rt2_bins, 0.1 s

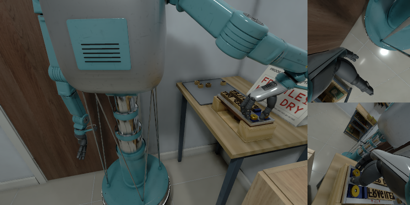R -134 -534 901, 0 0 -100, 8 100 0, 32, tips 15 23 125, 21 70 125, 4 70 126. L -74 279 542, -82 -3 -57, -54 -29 79, 96, tips 15 12 123, 21 -106 124, 4 -106 125. Base. Camera -648 -204 1268, 85 8 -52, 8 -100 -3

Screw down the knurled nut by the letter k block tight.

0 128 128 128 128 128 128 173 129 132 128 128 126 128 128 126 128 128 128 128 128 128 128 0 128 128 128 128 128 128 128 128 128 128 128 128
